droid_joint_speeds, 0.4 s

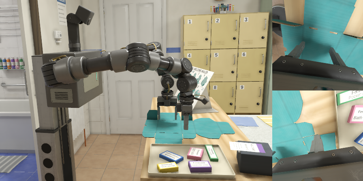R joints 102 3 -122 58 -69 27 -36, 645 -127 66, -1 0 -100, 5 -100 0, 0. L joints 102 10 -115 91 -68 11 82, 540 98 38, 0 1 -100, 100 3 0, 84. Torso joints 754. Base. Camera 644 -1244 472, -20 96 -20, 98 20 -3

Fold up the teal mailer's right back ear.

[-0.21, -0.10, -0.13, -0.31, 0.13, 0.03, -0.12, 1.00, -0.12, -0.05, -0.04, -0.12, 0.06, -0.06, -0.02, 0.24, -0.001, 0.000, 0.000, 0.000]
